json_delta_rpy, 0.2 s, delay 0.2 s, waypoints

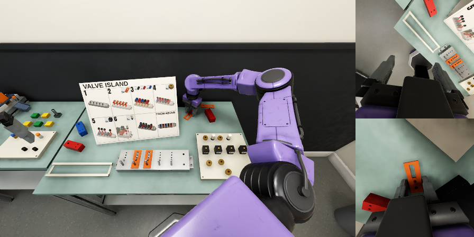R 540 -429 16, 0 0 -100, 95 31 0, 38. L 513 224 295, 0 0 -100, 0 -100 0, 94. Base. Head -34 49. Camera 115 -45 606, 55 -37 -75, -56 -83 0

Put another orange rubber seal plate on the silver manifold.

{"right": {"position": {"x": 0.2, "y": 0.2, "z": -6.2}, "rotation": {"roll": 0.2, "pitch": -0.1, "yaw": -0.2}}, "left": {"position": {"x": 0.1, "y": 0.3, "z": 0.0}}, "head": {"pan": 0.1, "tilt": -0.1}}
